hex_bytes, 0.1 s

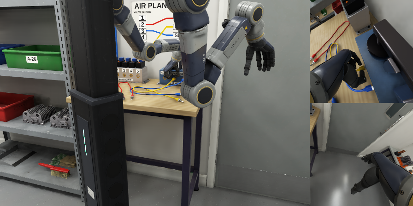R 378 205 932, 0 100 0, 75 0 67, 96, tips 15 -12 123, 21 106 124, 4 106 125, -13 107 122, -28 104 102. L 111 384 1511, 30 94 14, 93 -26 -25, 8, tips 16 -30 106, 18 -62 108, 7 -45 63, -11 -43 56, -23 -42 50. Base. Camera 1276, 0 34 94, 100 1 0

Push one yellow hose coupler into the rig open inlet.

8008008008008008000008008008008008008008008008008008008008008008007C882177F8037EA873D6580080080080080080080080081380780881C806808821800800800
